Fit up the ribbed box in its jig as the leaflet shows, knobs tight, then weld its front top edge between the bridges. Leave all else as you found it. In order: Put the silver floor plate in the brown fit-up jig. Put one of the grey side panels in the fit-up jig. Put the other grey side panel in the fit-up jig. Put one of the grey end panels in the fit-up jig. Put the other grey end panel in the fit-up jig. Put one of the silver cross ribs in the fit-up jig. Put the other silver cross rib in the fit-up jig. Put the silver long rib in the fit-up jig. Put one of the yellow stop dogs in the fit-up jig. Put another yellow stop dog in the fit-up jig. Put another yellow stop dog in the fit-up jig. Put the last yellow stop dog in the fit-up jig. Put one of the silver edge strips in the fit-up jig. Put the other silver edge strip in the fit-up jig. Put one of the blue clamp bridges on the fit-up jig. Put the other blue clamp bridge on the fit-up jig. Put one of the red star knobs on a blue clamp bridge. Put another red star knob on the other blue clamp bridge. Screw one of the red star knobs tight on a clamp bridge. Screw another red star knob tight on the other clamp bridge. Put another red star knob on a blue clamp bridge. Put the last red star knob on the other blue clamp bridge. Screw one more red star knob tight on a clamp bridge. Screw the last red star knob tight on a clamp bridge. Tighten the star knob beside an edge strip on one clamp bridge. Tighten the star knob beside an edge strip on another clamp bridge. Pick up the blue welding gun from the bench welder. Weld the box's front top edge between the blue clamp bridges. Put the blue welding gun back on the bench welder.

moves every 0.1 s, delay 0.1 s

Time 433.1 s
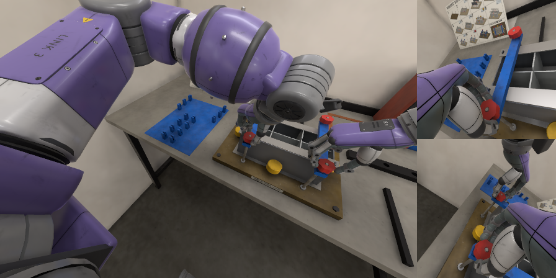C545 R571574299499600500416500555032t515523624i524570626m506571626r490540566e612524217 L529574324500600501519501402031t515477624i524430626m506430626r490460566e465511324

R500500500500511500500t501507499i500497499m500495498 L500500499500511500500t501487497i499509498m500507498r500500499
R500501500500519500500t502521494i499490497m500487495r500500498 L500500500500520500500t502473491i498516495m499515495r500500497
R499500500500524500500t503526492i498486496m500485495r500500497 L500499500500524500500t503464485i498521493m499519492e478497501
R500500500500526500500t503525492 L500499499500525500500t503465486m499518493r500500497
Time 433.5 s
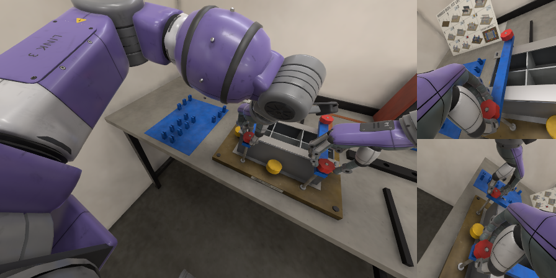C545 R571574299500600500425500566028t515525624i524568625m506569625r490540565e612523215 L529574324500600501504501400028t516475624i524432626m506431625r490459565e461511324

R500500500500525500500t504526491i498486496m500485495r500500497 L500499499500525500500t503465486i497520494r500500497
R500500500500525500500r500500497 L499499500500525500500
R500500500500525500500 L499499500500525500500r500500497
R500500500500526500500r500500497e498490499 L499499500499525500500
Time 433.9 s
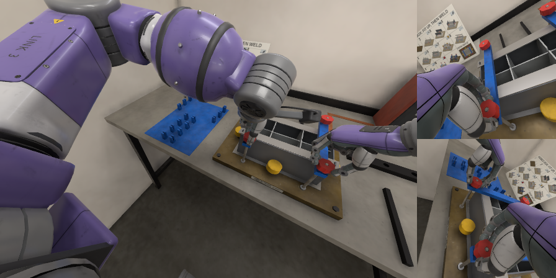C545 R571574299500600500453500588027t515526624i525567625m506569625r490540561e613520211 L529574324500600501469501405027t516474624i523432626m506432625r490459561e451511325

R500500500500526500500t503527491i497485496 L500499500499525500500i498521493r500499497e475503498
R500500500500526500500t503525492i497486496r500501497 L500499500500526500500
R500500500500525500500t503527491i497485496 L500499500500525499500
R500500500500525500500t503525492i497486496 L499499500499524499500i497520493r500499498
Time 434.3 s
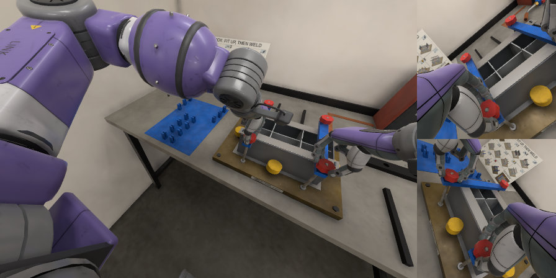C545 R571574299500600500488500599027t516526624i525567625m507569625r490540558e612516211 L529574324499600501437500422026t516474624i524433626m506432625r490459558e441513324

R500500500500526500500r500501499 L499499500499525500500
R500500500500525500500 L500499500500525500500e486500496
R501500500500525500500e494492517 L500499500500524500500
R500500500500525499500t502526491m499486495r500501499 L500499500500525500500
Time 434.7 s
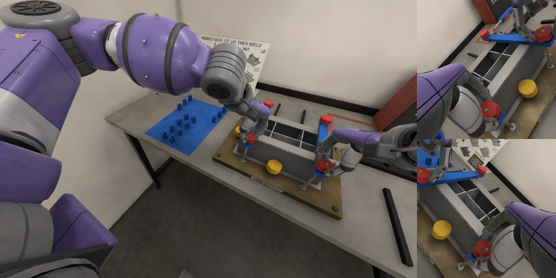C545 R571574299500600500523500597027t516526624i524567625m507568625r490542556e611515215 L529574324500600500414500449026t516474624i523433626m506432625r490458556e434515323

R500500500500525499500 L500499500500525500500
R501500500500525500500 L500499500500525500500t501465486r500499500
R501501499500525500500 L500499500500525500500
R501501499499526500500e489492523 L500499500500525500500
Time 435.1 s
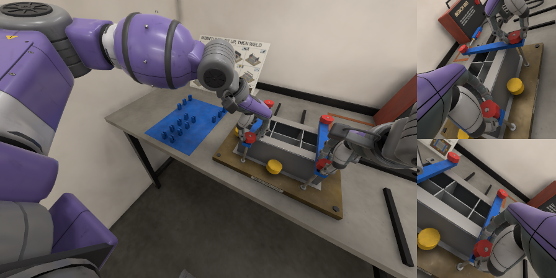C545 R571574299500600501555499583027t517526624i524567625m506568625r490543556e608512224 L529574324500600500402500482027t516474624i523433626m506432625r490457556e431517323

R500500500499525500500t500526491m500487495 L500499500500525500500
R500500499500525500500t500529489i497484495m500485494 L500499500500525500500
R501501499500525500500t500528490i497485495m500486495 L500499500500525500500
R501501499499525500500 L500499500500525500500
